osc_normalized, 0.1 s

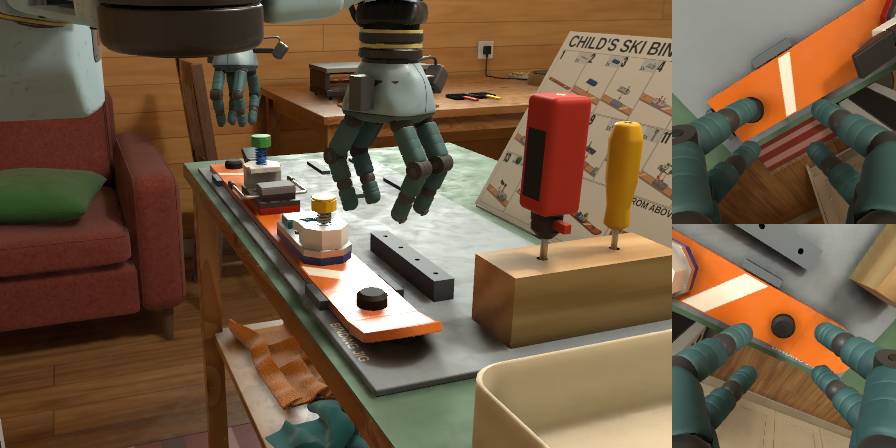R 371 -320 947, -2 -1 -100, 50 -86 0, 43, tips 19 -30 131, 19 30 131, -19 30 131, -19 -30 131. L 355 285 937, -4 -11 -99, -51 -85 12, 38, tips 18 27 131, 19 -27 131, -19 -27 131, -19 27 131. Base. Camera 89 -955 1140, 32 90 -30, 94 -34 0

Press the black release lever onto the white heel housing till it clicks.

[0.000, 0.000, 0.000, 0.000, 0.000, 0.000, 0.22, 0.000, 0.000, 0.000, 0.000, 0.000, 0.000, 0.000, 0.000, 0.000, 0.000, 0.000, 0.000, 0.000, -0.069, 0.000, -0.004, 0.041, 0.307, 0.32, 0.000, 0.000, 0.000, 0.000, 0.000, 0.000, 0.000, 0.000, 0.000, 0.000, 0.000, 0.000, 0.000, 0.000, 0.000]
